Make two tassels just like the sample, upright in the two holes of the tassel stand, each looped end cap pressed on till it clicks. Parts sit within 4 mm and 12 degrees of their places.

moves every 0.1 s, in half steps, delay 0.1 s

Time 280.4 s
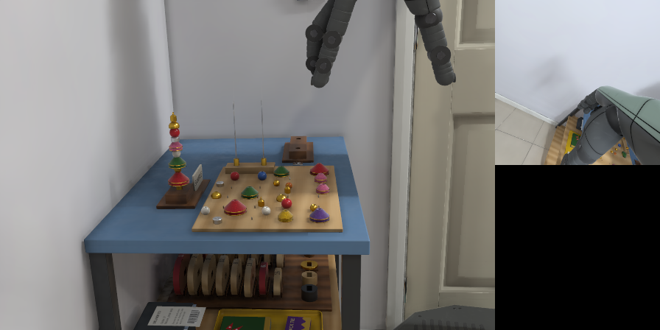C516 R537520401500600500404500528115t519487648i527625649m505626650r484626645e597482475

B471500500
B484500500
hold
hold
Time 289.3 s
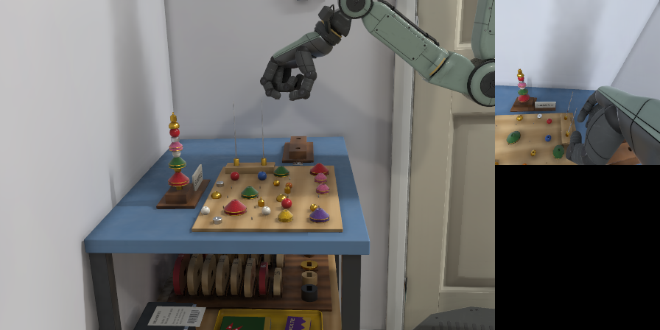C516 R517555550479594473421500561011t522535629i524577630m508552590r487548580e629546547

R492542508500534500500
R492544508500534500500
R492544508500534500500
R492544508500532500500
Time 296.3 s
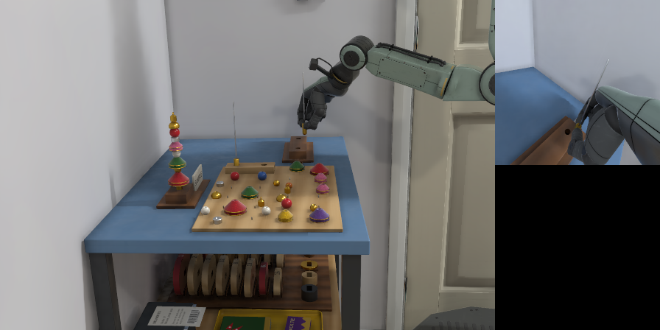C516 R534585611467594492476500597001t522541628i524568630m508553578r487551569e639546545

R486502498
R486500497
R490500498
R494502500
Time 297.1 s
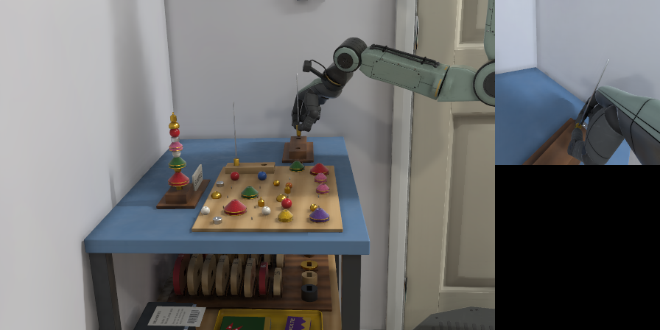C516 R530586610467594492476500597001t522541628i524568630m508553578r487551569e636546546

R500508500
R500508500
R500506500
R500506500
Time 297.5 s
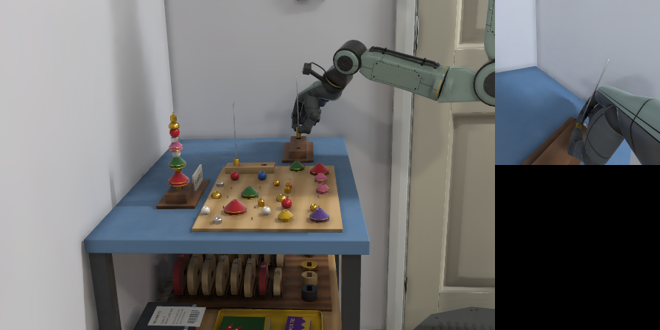C516 R530587610467594492476500597001t522541628i524568630m508553578r487551569e636546546

R500508500
R500510500
R500510500t501502500i501497499
R500512500t500501500i500499500
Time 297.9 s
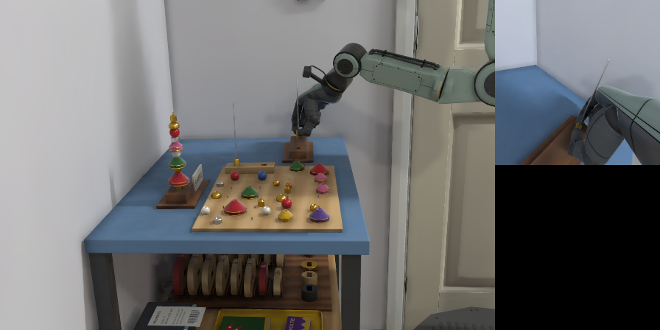C516 R530589610467594492476500597001t522541628i524568630m508553578r487551569e636546546

R500512500t500499500i500501500
hold
R498502500t500499499i500501499
Rt500499500i500501500
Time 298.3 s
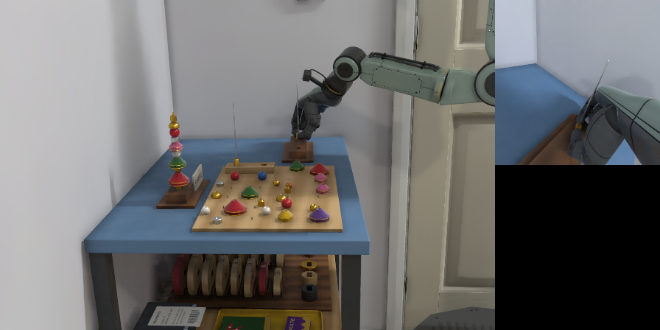C516 R530591610467594492476500597003t522539628i524570631m508553578r487551569e636546546

Rt500497500i499503500
Rt500494501i499507500m500500503r500499503
Rm500500507r500499506
Rm500500507r500499506
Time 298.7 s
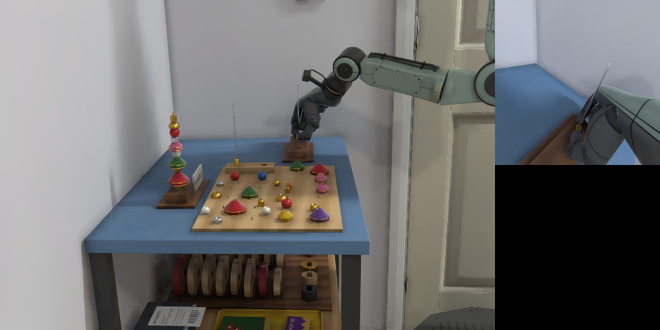C516 R530591610467594492476500597009t522536628i524575630m508553580r487550570e636546546

Rt500498500m500500507r500499506
R500498500i500501500m500500505r500498505
R500484500m500500503r500499504
R502466500t500501500
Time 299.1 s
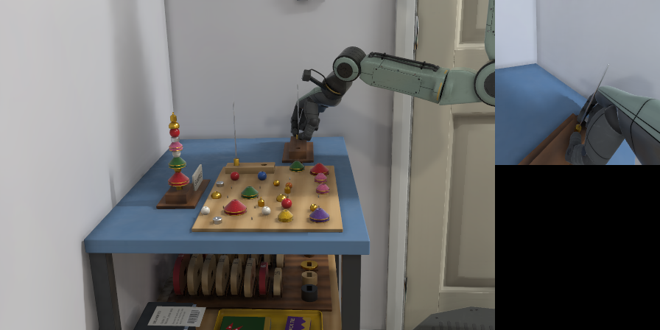C516 R530591610467594492476500597013t522533628i523578630m508552588r487548578e636546546

R502444500t500502500m500500501
R504426501
R502414500
R502412500
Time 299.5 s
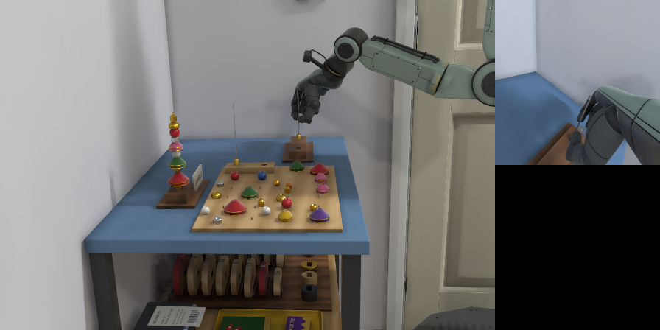C516 R531577610467594493476499597012t522535628i523578630m508552590r487549579e635546547

R500412502
R498414501
R495414497
R491420487498496500500t500501500i500499500
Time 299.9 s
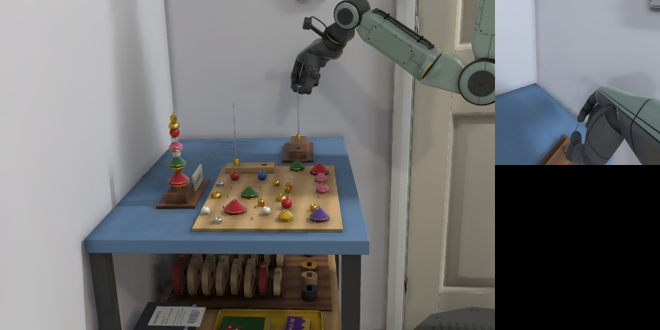C516 R530558610467594493477499597012t522535628i523578630m508552590r487549579e629546550

R471446460500490500500i500498500m500500499
R451478434500486500500i500499500m499500500
R444510422498484500500m499500500
R442532421498484500500m500500501
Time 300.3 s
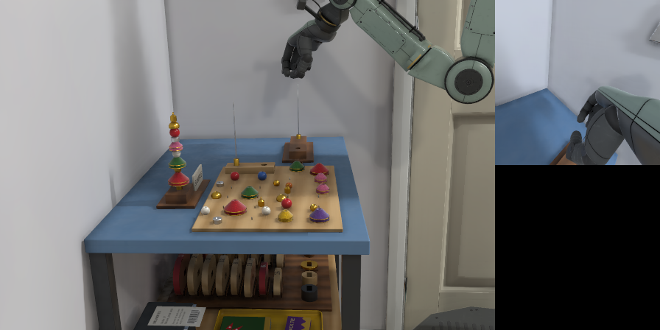C516 R525548602467594491471499596010t522536628i523577630m508552589r487549579e621545552

R445548424500484500500
R448556427500484500500
R450558427498486501500
R450558427498486501500
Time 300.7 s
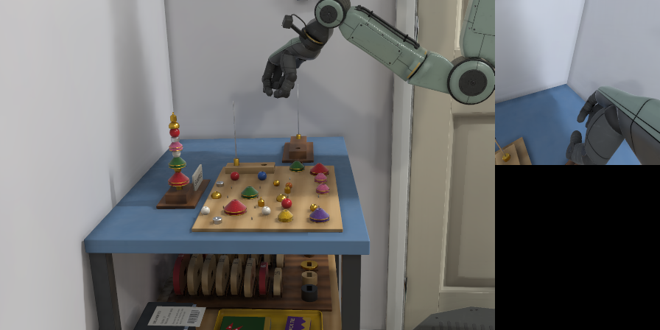C516 R511559583470594487459500591010t522536628i523577630m508552590r487549579e620545550

R450560429500484502500
R449560431500484502500
R452560436500486502500
R457560444500490502500
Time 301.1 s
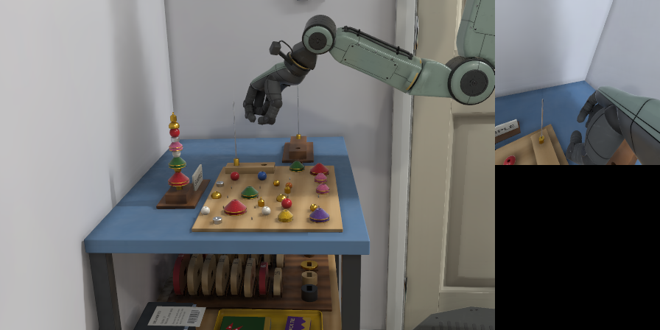C516 R500572567471594483449500586010t522536628i523577630m508552590r487549579e619544548

R467560459498492501500
R477556476
R486546488
R491536494
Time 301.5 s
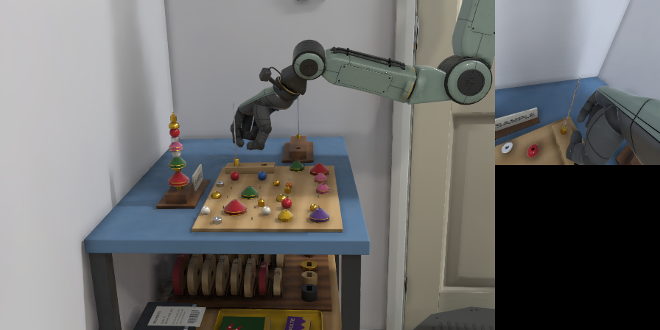C516 R494585559472594481445500583010t522536628i523577630m508552590r487549579e616544547

R497520497
hold
R500500500
hold
R498500500
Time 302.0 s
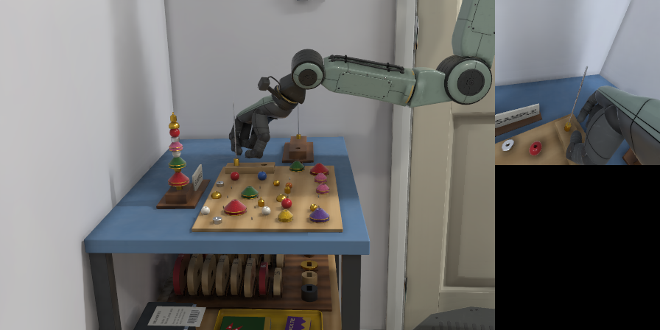C516 R493588559471594481445500583010t522536628i523577630m508552590r487549579e615544547

R493504494
R486506490
R482506489
R482506491
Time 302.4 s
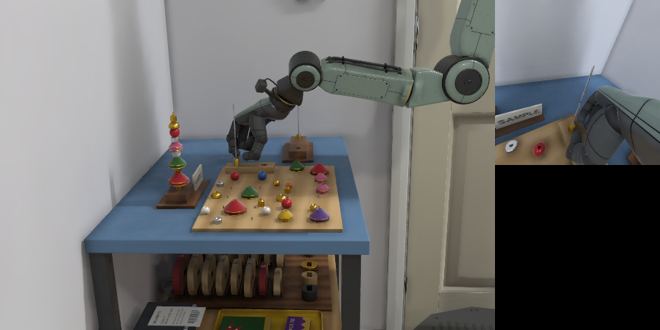C516 R491589557471594481445500583010t522536628i523577630m508552590r487549579e614543546

R489510495
R495510497
R499510498
R500508500
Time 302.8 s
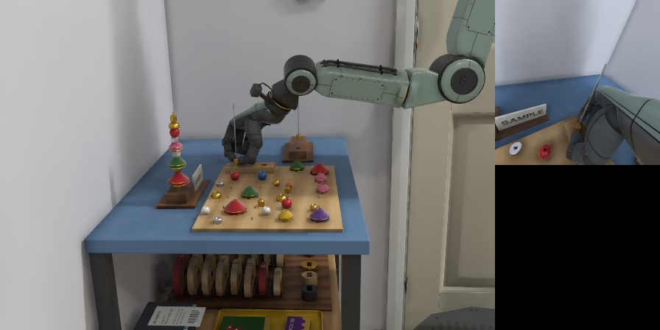C516 R489591556471594481445500583010t522536628i523577630m508552590r487549579e611543546

hold
hold
R500500500t500501500i500498500
Rt500504500i501495500
hold
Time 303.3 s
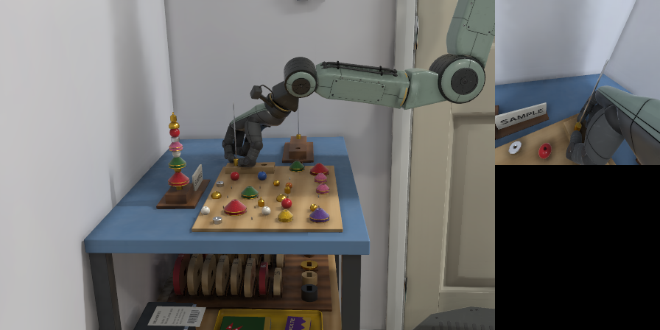C516 R489592556471594481445500583009t522536628i524576630m508552590r487549579e611543546

Ri501495500
Rt500502500i500495500
Ri500495500
Rt500502500i500498500
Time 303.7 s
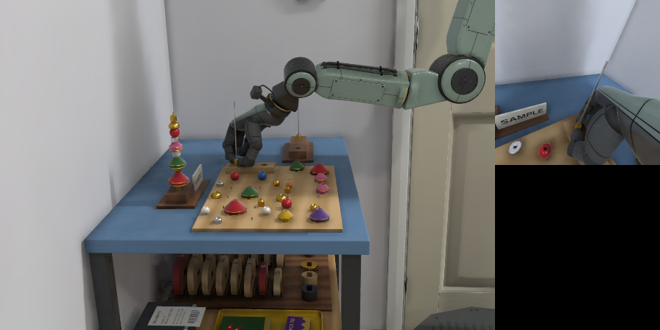C516 R489592556471594481445500583002t523540629i524570631m508552590r487549579e611543546

Rt500500499i500499499m500500499
Rt500502498i500498498m500500496r500500497
hold
Rt500504499i500496499m500500496r500500496
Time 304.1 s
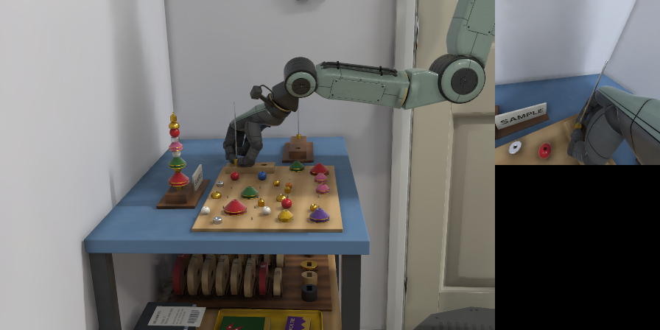C516 R489592556471594481445500583002t522540628i524569630m508552587r487549578e611543546

R500490500m500500496r500500497
R498480500m500500496r500500497
R498472500i501496498m500500496r500500497
R500468500m500500496r500501497
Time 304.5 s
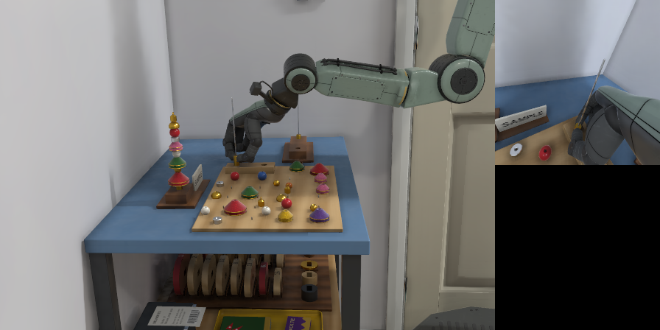C516 R488589556471594481445500583001t522541628i524568631m508553582r487549574e611543546

R500466500r500501497
R500468500m500501497r500501497
R500480500
hold
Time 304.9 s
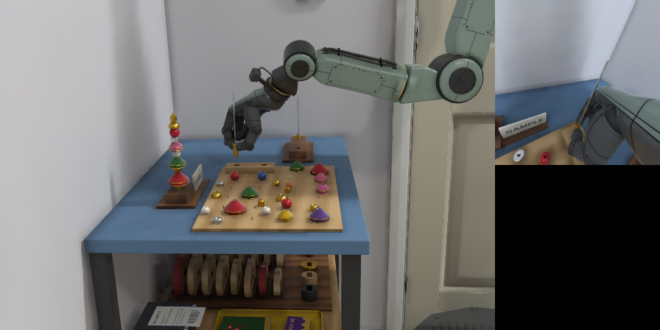C516 R488582556471594481445500583001t522541628i525568631m508553578r487550570e610543546

hold
hold
R514500510500498500500
R529498522
R548498539500498500500
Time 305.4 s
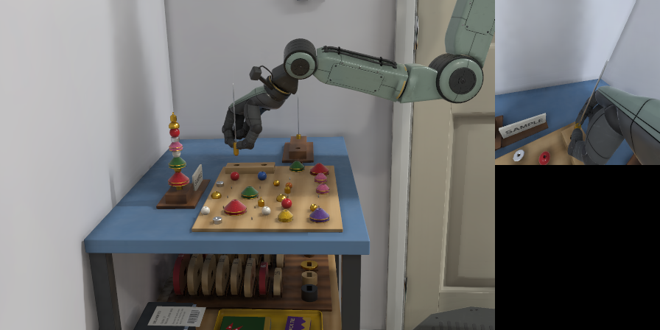C516 R489582557471594481444500583001t522541628i525568631m508554578r487550569e611543546

R565496552500496500500
R578496559500494500500
R581498562
R582498560500496500500
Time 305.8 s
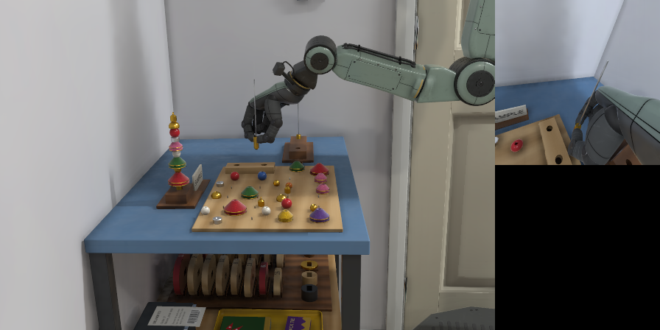C516 R503581567472594480442500581001t522541628i525568631m508554578r487550569e624545548

R582498558500494500500
R578498557
R572500556502496499500
R559504544
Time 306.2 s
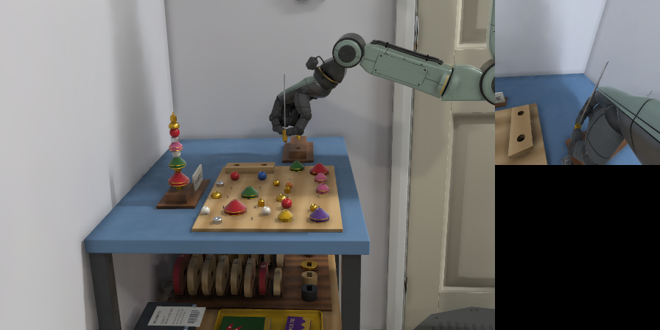C516 R521581580472594479439500579001t522541628i525568631m508554578r487550569e639546546

R542510531500498500500
R523516516
R511520507
R502514500
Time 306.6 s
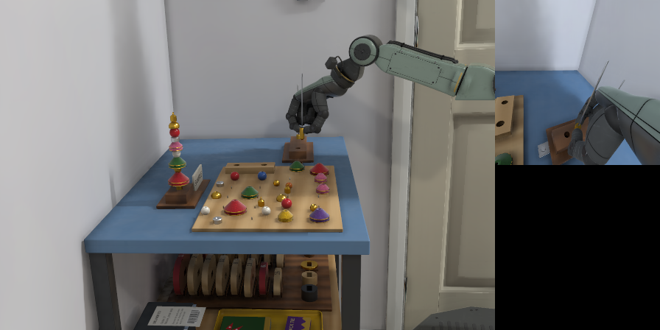C516 R531583588473594478437500578001t522541628i525568631m508554578r487550569e645545542

R500506500
hold
hold
R495498497
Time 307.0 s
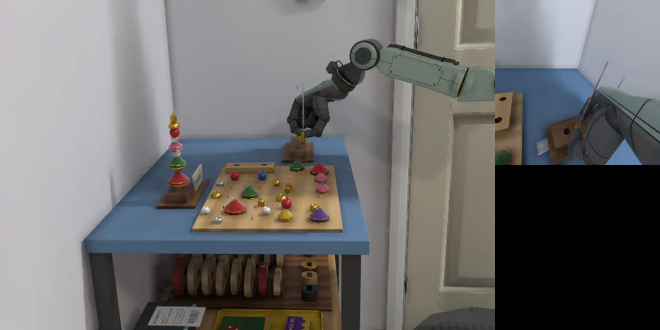C516 R531585588473594479437500578001t522541628i525568631m508554578r487550569e645545542

R489500493
R487502493
R487502493
R491500494
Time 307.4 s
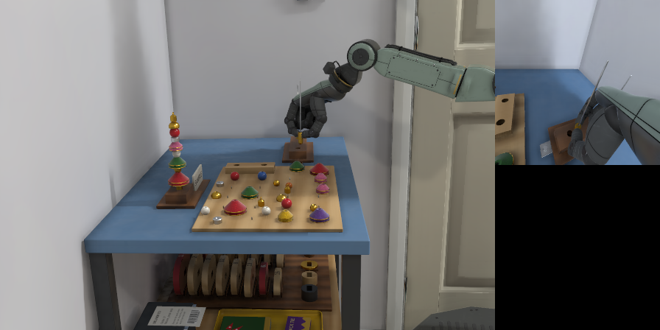C516 R529585587473594479437500578001t522541628i525568631m508554578r487550569e644545542

R493500494
R495502495
R497502497
R499502498
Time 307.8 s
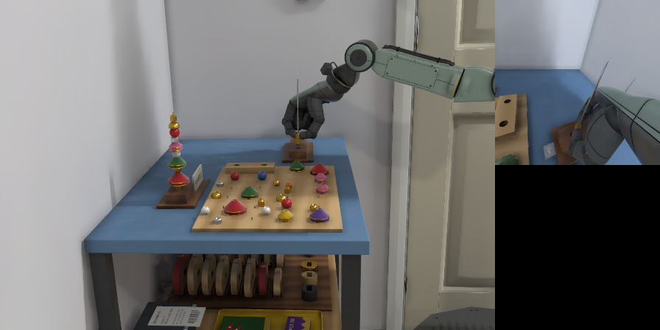C516 R527585585473594479438500578001t522541628i525568631m508554578r487550569e643545543

R499504498t502503499r500501500
R500506500
R500506500
R500506500
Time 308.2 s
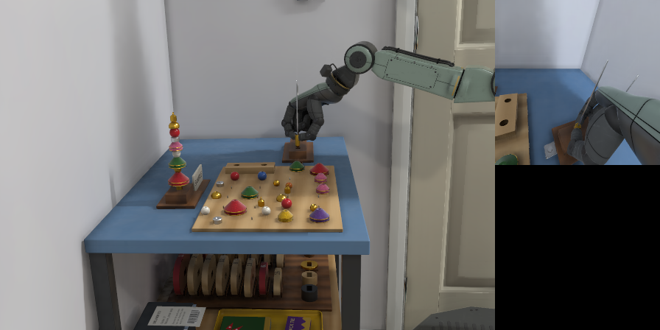C516 R527586585473594479437500578001t523541628i525568631m508554578r487551569e643545543

R500506500
R502508500
R502508500
R500510500
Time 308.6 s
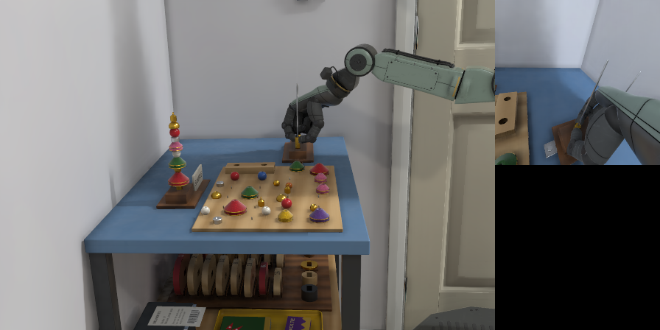C516 R527588585473594479437500578001t523541628i525568631m508554578r487551569e644545543

R500512500t500502499i500497499
R500512500t500501500i500499500
R500510500t500499500i500501500
R500508500
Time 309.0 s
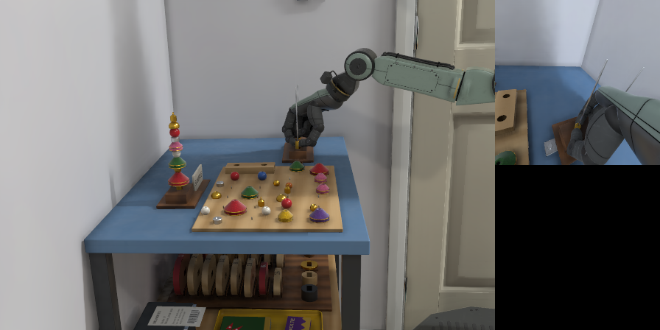C516 R527590585473594479437500578002t523540629i524568631m508554578r487551569e644545543

Rt500499500
Rt500499500i500501500
Rt500496500i500503500
Rt500492500i499509499m500499503r500499503
